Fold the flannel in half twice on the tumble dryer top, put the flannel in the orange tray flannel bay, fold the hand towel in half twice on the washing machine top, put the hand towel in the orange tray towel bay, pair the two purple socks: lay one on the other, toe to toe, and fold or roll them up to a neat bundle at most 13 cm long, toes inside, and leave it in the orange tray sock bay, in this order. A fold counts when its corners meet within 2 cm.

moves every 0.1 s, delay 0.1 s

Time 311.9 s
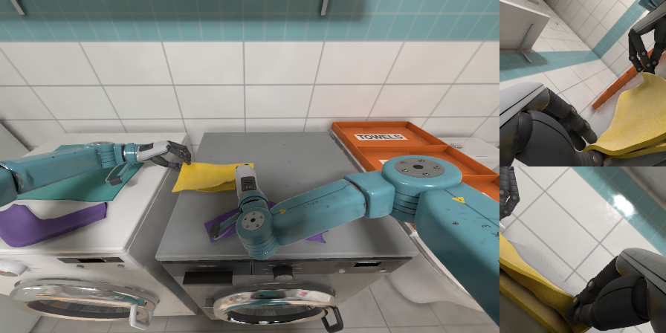C540 R494590340494574567493433574000t513546624i521544624m502550627e569553299 L443589361563574522429567476009t515466625i521444626m504441625e389547282 E500540

Lt500495500i500507499m500505500
Lt500495500i500507499m500505500
Lt500494500m500505500
Lt500493499m500505500
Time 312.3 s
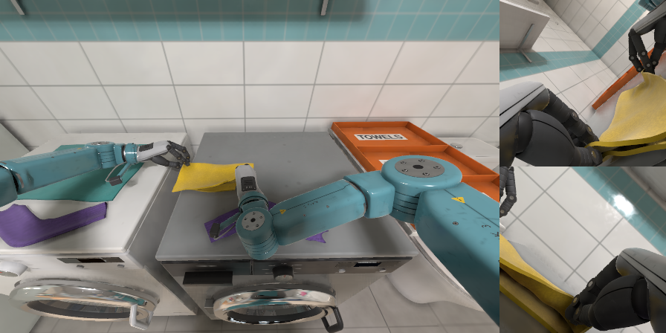C540 R494590340494574567493433574000t513546624i521544624m502550627e569553299 L443589361563574522430567476001t515464626i522449626m504446626e389547282 E500540

Lt500497499i500502500m500506500
Lm500506499
Lt501483494i498510496m501505497
Lt503469488i497518492m501507495
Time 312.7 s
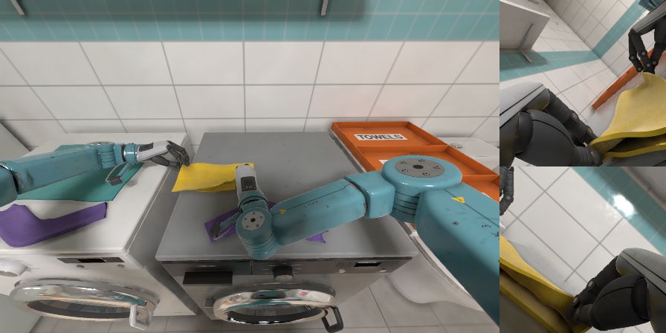C540 R494590340494574567493433574000t513546624i521544624m502550627e569553299 L443589361563574522430567476000t515465626i521450626m504451626e389547283 E500540

Lt505459481i497523488m501510493
hold
hold
hold
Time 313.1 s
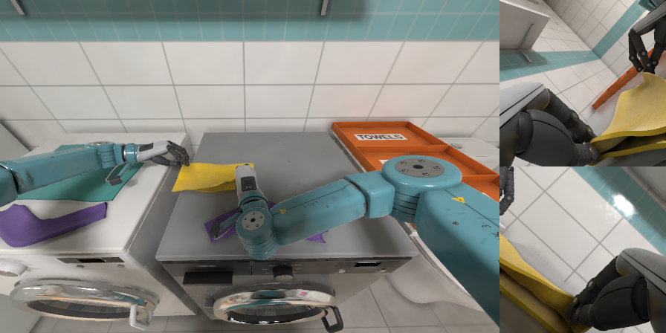C540 R494590340494574567493433574000t513546624i521544624m502550627e569553299 L443589361563574522430567476000t515461625i521449626m503451625e389547283 E500540

L500500503
L499499506
L499499508
L498500508
L498501507
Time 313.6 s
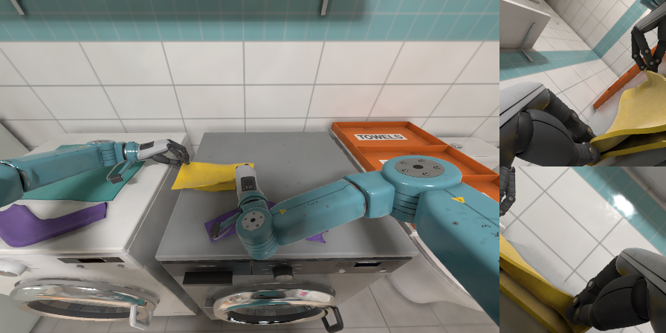C540 R494590340494574567493433574000t513546624i521544624m502550627e569553299 L443589364563574522430567476000t515461625i521449626m503451625e392548285 E500540

L498500506
L499500504
L500500502
hold
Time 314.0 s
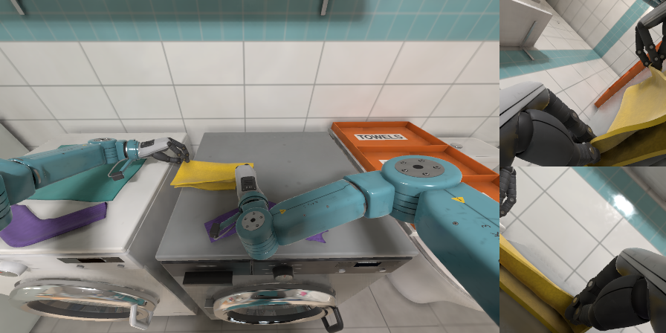C540 R494590340494574567493433574000t513546624i521544624m502550627e569553299 L442589366563574522430567476000t515461625i521449626m503451625e394548286 E500540

hold
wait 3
Rt503510495i500507502m502508500
Rt501495499
Ri500508502m502508500
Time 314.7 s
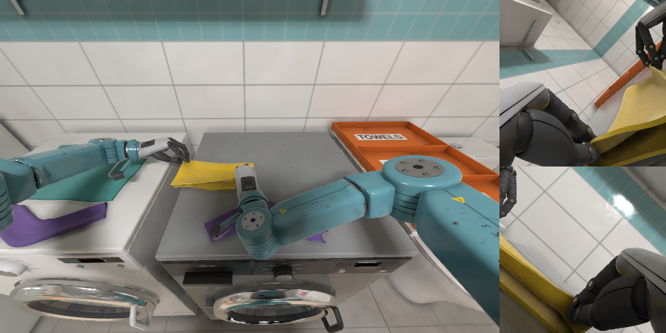C540 R494590340494574567493433574000t513548623i521549625m503554627e569553299 L442589366563574522430567476000t515461625i521449626m503451625e394548286 E500540

Rt500490500i500506501m501508499
Rt500485501i500504500m500508499
Rt499486501i500501499m500508499
Ri500497498m500509499
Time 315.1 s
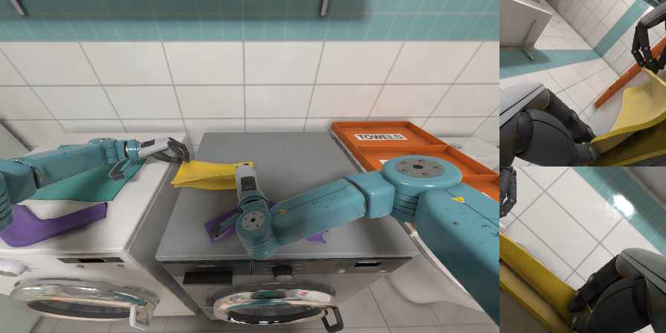C540 R494590340494574567493433574009t512535623i521554626m504565626e569553299 L442589366563574522430567476000t515461625i521449626m503451625e394548286 E500540

Ri499495497m500510499
Rm500511500
Rm500512500
Rm500513500
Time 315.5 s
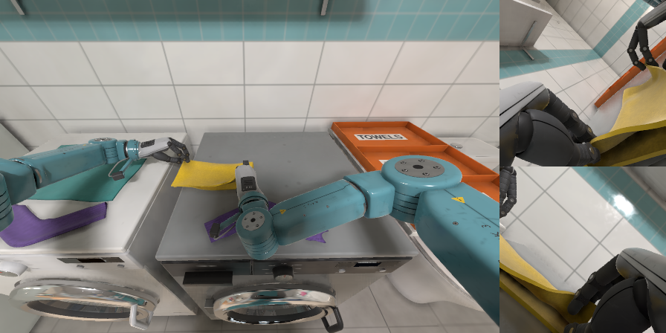C540 R494590340494574567493433574020t512528624i520550623m504577626e569553299 L442589366563574522430567476000t515461625i521449626m503451625e394548286 E500540

hold
hold
R500500498
R500500496
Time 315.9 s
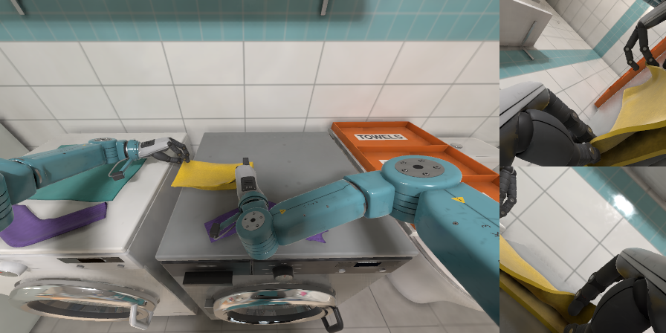C540 R494590340494574567493433574025t512528624i520549622m504587625e569553299 L442589366563574522430567476000t515461625i521449626m503451625e394548286 E500540

R500499493
R500498491e498498500
R499498491
R500500502
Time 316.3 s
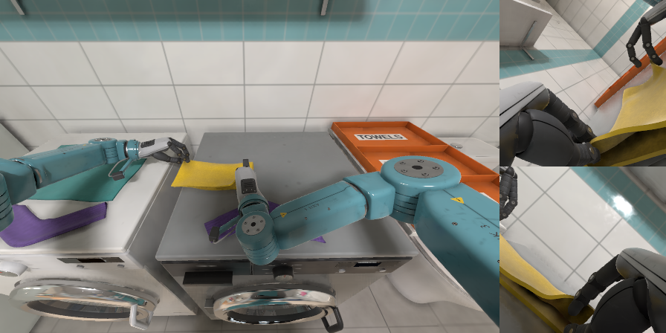C540 R494590337494574567493433574025t512528624i520549622m504588625e569553299 L442589366563574522430567476000t515461625i521449626m503451625e394548287 E500540

R500502506
hold
hold
hold
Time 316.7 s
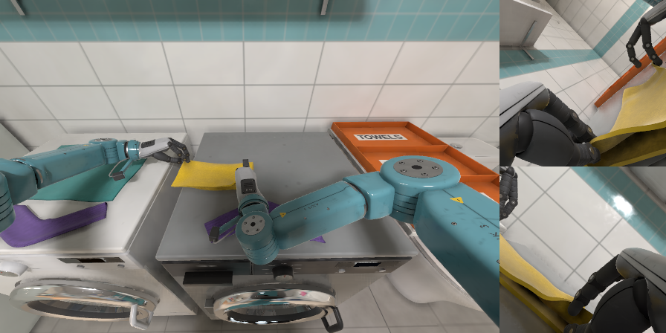C540 R494590338494574567493433574025t512528624i520549622m504588625e569553299 L442589366563574522430567476000t515461625i521449626m503451625e394549287 E500540

R500499497
R499498493
R499497491
R498498490
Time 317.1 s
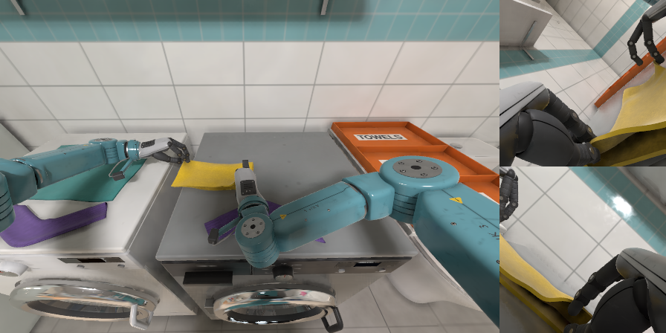C540 R494589336493574567493433574025t512528624i520549622m504588625e569554299 L442589366563574522430567476000t515461625i521449626m503451625e394549287 E500540

R499499490
R499499491
R500499495
hold
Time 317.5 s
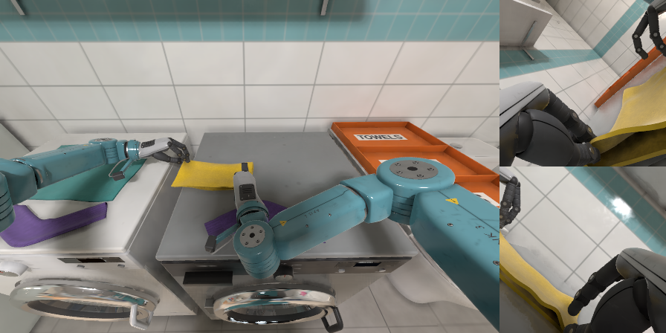C540 R493589332493574567493433574025t512528624i520549622m504588625e568554299 L442589366563574522430567476000t515461625i521449626m503451625e394549287 E500540

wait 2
R496498499t503493501i501521503m500485500
R491495497501500500500
R484494497502500500500i501520502m500488500
R478494499502500500500e477499502
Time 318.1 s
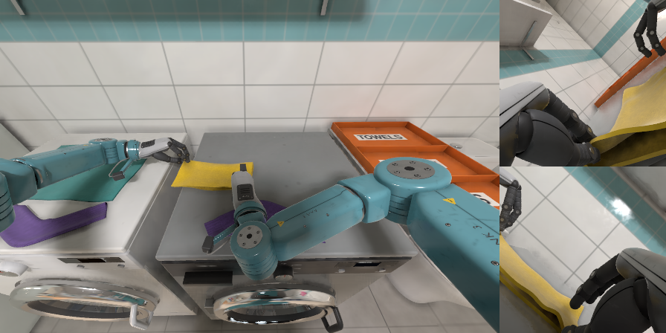C540 R491587332494574567493432573033t514523625i521567625m504575626e564555300 L442589366563574522430567476000t515461625i521449626m503451625e394549287 E500540

R471496501502500500500i500504500
R467498502
R466500502
R467500503e472513494
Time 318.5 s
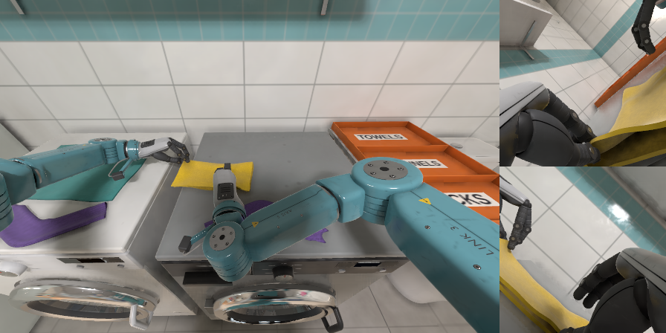C540 R478586332494572569493431572037t514521625i521573625m504573626e551556299 L442589366563574522430567476000t515461625i521449626m503451625e394548286 E500540

R467501505e474521491
R467503506e475524489
R470503506501499501500e477521488
R474502505e480517489
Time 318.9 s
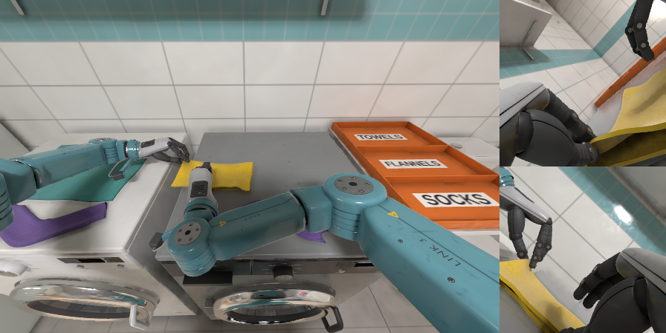C540 R464587334494573569493431572037t514521625i521573625m504573626e540564295 L442589366563575522429567476000t515461625i521449626m503451625e394548286 E500540

R481501504
R487501503e489508493
hold
R498500500500500500500
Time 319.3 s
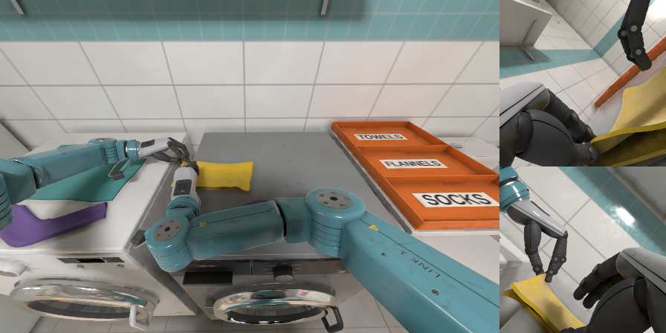C540 R457587336493572569493431572037t514521625i521573625m504573626e535568292 L442589366563574522430567476000t515461625i521449626m503451625e394548286 E500540

R500500500
hold
hold
L500500500498499499500
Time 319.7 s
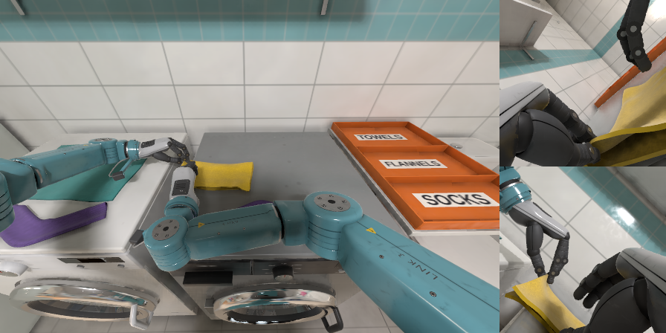C540 R457587336493572569493431572037t514521625i521573625m504573626e535568292 L442589366563574522430567476000t515461625i521449626m503451625e394549287 E500540

L500500501495498498500
L499501501492497497500
L499501501489496496500
L500502502486495496500
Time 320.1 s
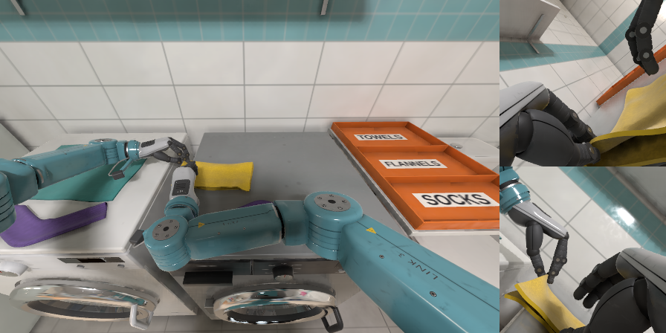C540 R457587336493572569493431572037t514521625i521573625m504573626e535568292 L442590366565574516434566466000t515461625i521449626m503451625e395549287 E500540

L500502502485494495500
L500501502484494495500
L499502502484493495500
L500501502484493494500
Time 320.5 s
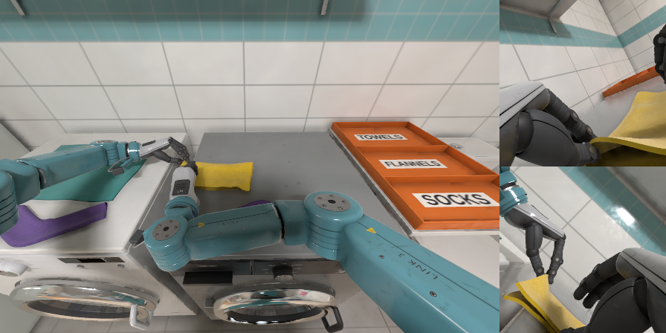C540 R457587336493572569493431572037t514521625i521573625m504573626e535568292 L442590367570572505442560445000t515460625i521449626m503451625e395549287 E500540

L500502501484494494500
L500502501484494495500
L499502502485494495500
L499501502485494494500
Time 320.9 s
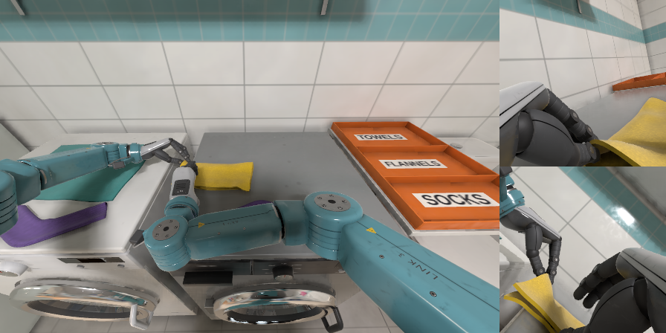C540 R457587336493572569493431572037t514521625i521573625m504573626e535568292 L442591367575566496453550427000t515460625i521449626m503451625e395549287 E500540

L500502502484494494500
L500502501485494495500
L500502501488495496500
L499501501491496497500
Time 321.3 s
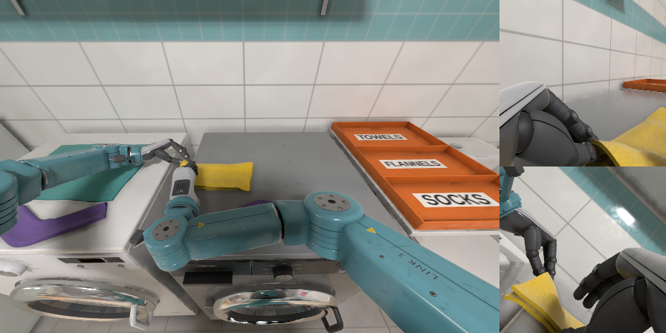C540 R457587336493572569493431572037t514521625i521573625m504573626e535568292 L442591367581558489463536415000t515460625i521449626m503451625e396549287 E500540

L500501501494497498500
L500500500497499499500
hold
hold
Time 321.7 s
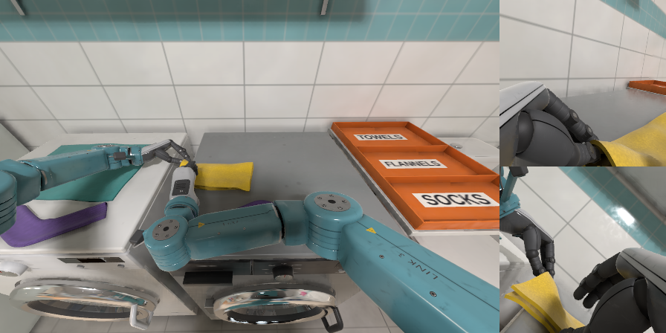C540 R457587336493572569493431572037t514521625i521573625m504573626e535568292 L442591367582556488465532412000t515460625i521449626m503451625e396549287 E500540

hold
L500500501
L499500502
L499500503
L499500503
L499500502
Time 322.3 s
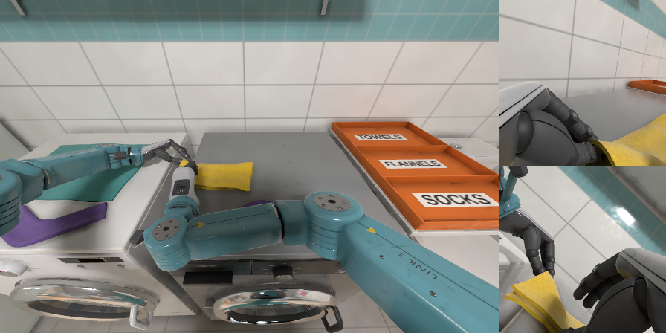C540 R457587336493572569493431572037t514521625i521573625m504573626e535568292 L442591368582556488465532412000t515460625i521449626m503451625e397550288 E500540

hold
hold
hold
L500499501t504468484i497521489m502508495
L500499502t502484493i499508496m501499498
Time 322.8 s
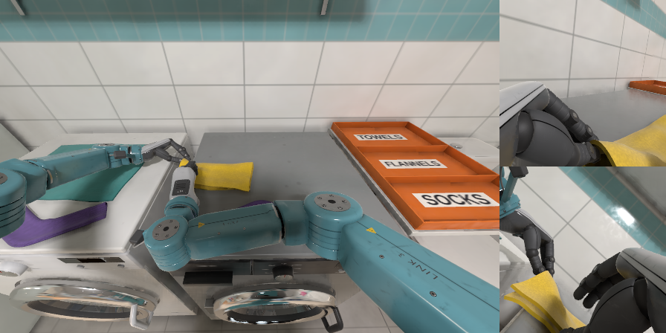C540 R457587336493572569493431572037t514521625i521573625m504573626e535568292 L442591369582556488465532412000t515460625i522449626m504451625e398550289 E500540

L500499503499500500500t500504498i499492499m500488500
Lt500511499i499489499m499487500
L499500501t500513500i499486499m500486501
Li500489500m500492501
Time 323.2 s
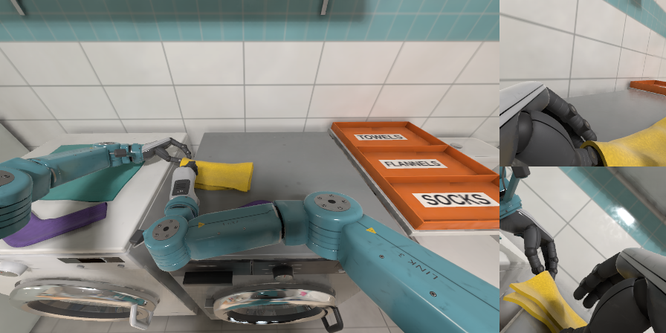C540 R457587336493572569493431572037t514521625i521573625m504573626e535568292 L442591370582556487465531412015t515468624i521439625m504438625e399550289 E500540

Lt500504501i500496501m500497501
hold
Lt500499500m500501500
hold
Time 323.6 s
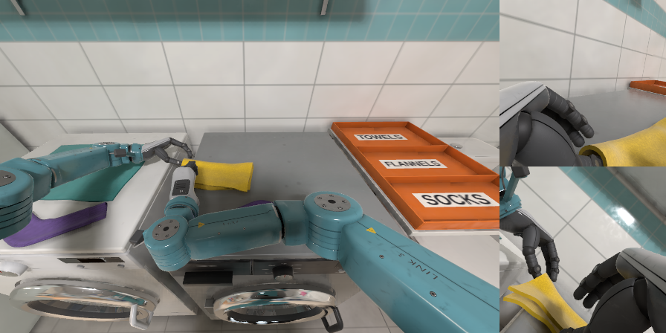C540 R457587336493572569493431572037t514521625i521573625m504573626e535568292 L441591370582556487465531412022t515472624i521435626m504435625e399550289 E500540

hold
L496500500t500504500i500496500m500496500
L492499500500499500500t500508500i500492500m500492500
L486498500
L482495500502500501500
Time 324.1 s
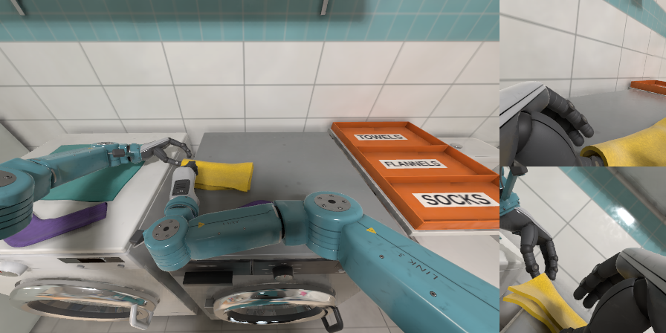C540 R457587336493572569493431572037t514521625i521573625m504573626e535568292 L439591370582556488466531411031t515476624i521430626m504430625e399551289 E500540

L487496498506505503500
L495496497511509505500
L500497495513511506500
L500497492514512506500
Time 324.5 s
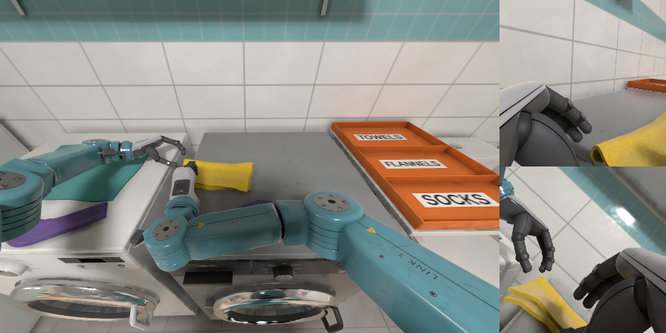C540 R457587336493572569493431572037t514521625i521573625m504573626e535568292 L435589369578561488457539419037t515479624i521427626m504427625e403553291 E500540

L499496490514512506500
L500496489513512506500
L500496489513512506500
L500497489513511506500
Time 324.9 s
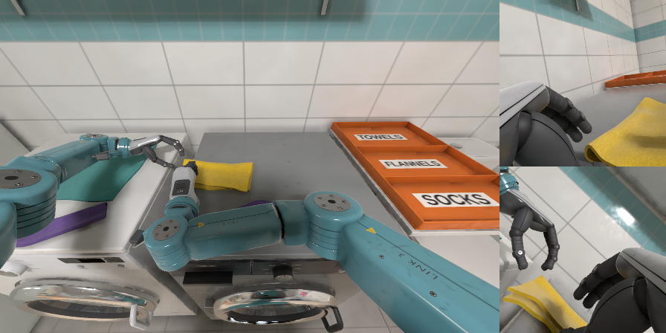C540 R457587336493572569493431572037t514521625i521573625m504573626e535568292 L434588365570570488440549437037t515479624i521427626m504427625e405552292 E500540

L501498489513511506500
L501499489514512506500
L502501488514512506500
L503502488513512506500
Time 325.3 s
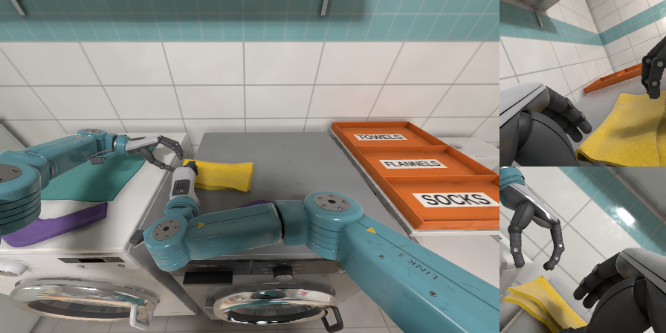C540 R457587336493572569493431572037t514521625i521573625m504573626e535568292 L434588360562578492427554458037t515479624i521427626m504427625e400548290 E500540

L504503487513511506500e490486495
L506504488513511506500
L505505488512510505500
L505506490510509505500
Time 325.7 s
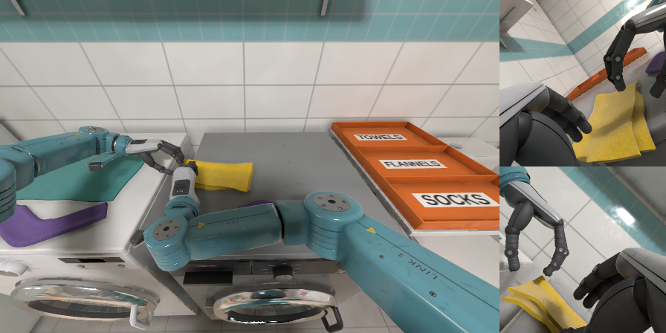C540 R457587336493572569493431572037t514521625i521573625m504573626e535568292 L436590356554584499417553482037t515479624i521427626m504427625e396543288 E500540

L503504493508507504500
L502503494505505502500
L501502497503503501500
hold
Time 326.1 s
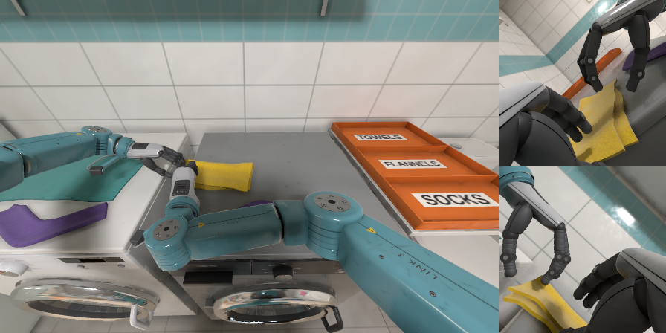C540 R457588336493572569493431572037t514521625i521573625m504573626e535568292 L437592353550587503414550495037t515479624i521427626m504427625e394542287 E500540

L500499500500500500500
hold
L500500500
hold
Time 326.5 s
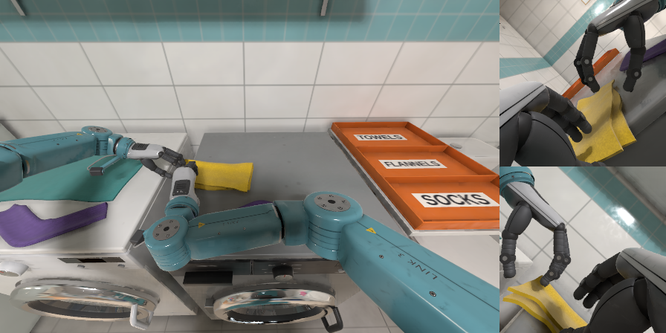C540 R457587336493572569493431572037t514521625i521573625m504573626e535568292 L437592353550587503413550496037t515479624i521427626m504427625e394542287 E500540

R501500500
R504499499e504505501 L499499502500499499500
R509498497 L499498505500498498500
R516497495e515511501 L498497507500496497500
R522495494499500500500 L498496508500495497500
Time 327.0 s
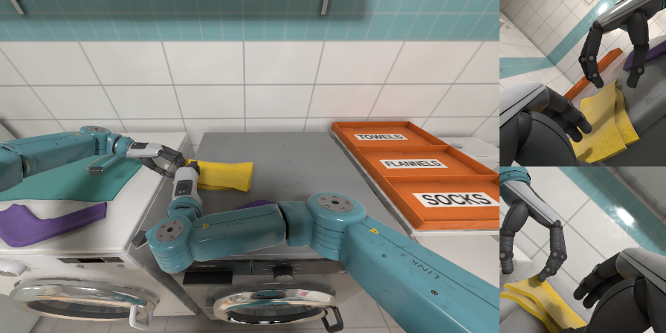C540 R460586335493572569493431572037t515521625i521573625m504573626e539570292 L437590354552585505415552493037t515479624i521427626m504427625e395542287 E500540

R527496493 L498496510500494496500
R530497495 L499497511500493495500
R532498496499500500500 L500499511501493494500
R533499497e532500503 L500499510501493494500
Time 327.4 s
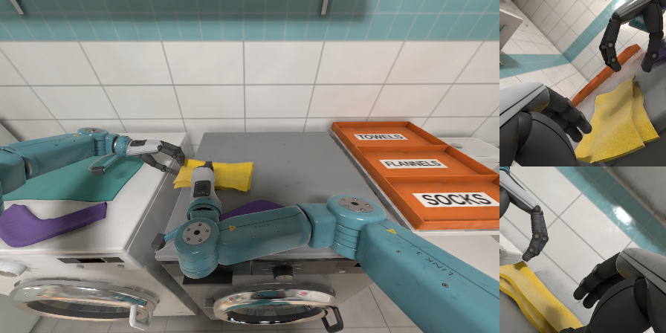C540 R473585332493573568493432573037t515521625i521573625m504573626e551572294 L436589359557582510420558485037t515479624i521427626m504427625e395544287 E500540

R534501499 L501500510501492495500
R533503500 L501501510502492495500
R530504500e529500499 L501502508502494495500
R526504500 L502501506501495496500
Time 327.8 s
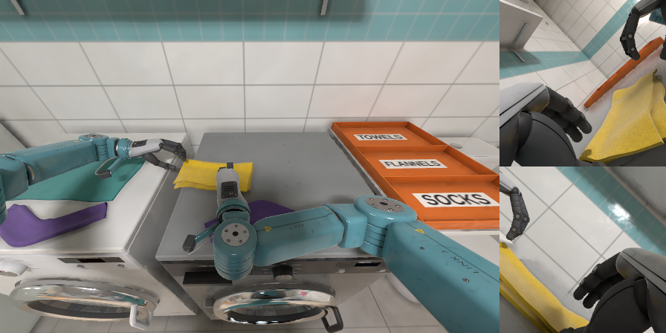C540 R487586332493573568492432573037t515521625i521573625m504573626e564573294 L437589363562577518426564479037t515479624i521427626m504427625e394547286 E500540

R520503500 L502500504501496497500
R513503500 L501501502501497498500
R506502500
L500500501
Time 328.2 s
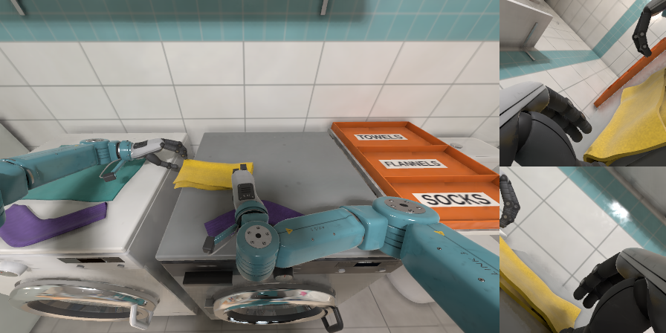C540 R493587332493573568492432573037t515521625i521573625m504573626e571573293 L437589364563575521429567476037t515479624i521427626m504427625e393548285 E500540

R500500500
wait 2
L500501496500502501500
L500501492499504502500
L500502488499506503500
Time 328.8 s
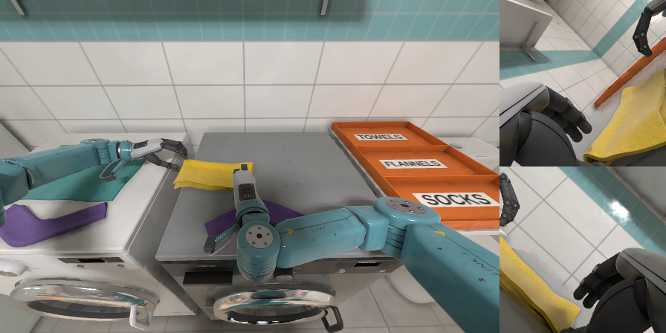C540 R493587332493573568492432573037t515521625i521573625m504573626e571573293 L437590364563575520428566477037t515479624i521427626m504427625e393547285 E500540

L500504485499508504500
L500505484499511505500
L501505484499511505500
L502506485499508504500
